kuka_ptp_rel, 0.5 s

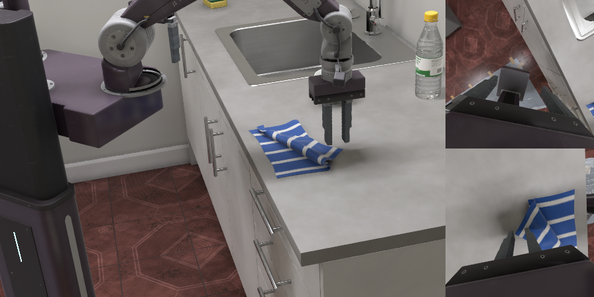R joints 64 49 85 1 46 72, 258 -583 38, 0 1 -100, -69 73 1, 28. L joints -36 24 110 0 47 36, 343 -24 128, 0 0 -100, 0 -100 0, 110. Torso joints 733. Camera -1067 -1239 787, 72 53 -46, 55 -83 -9

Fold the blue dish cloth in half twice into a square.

R: PTP_REL {A1 0.13, A2 1.20, A3 -0.69, A4 0.01, A5 -0.49, A6 -0.14}
L: PTP_REL {A1 -0.09, A2 0.08, A3 -0.14, A4 -0.04, A5 0.08, A6 0.12}
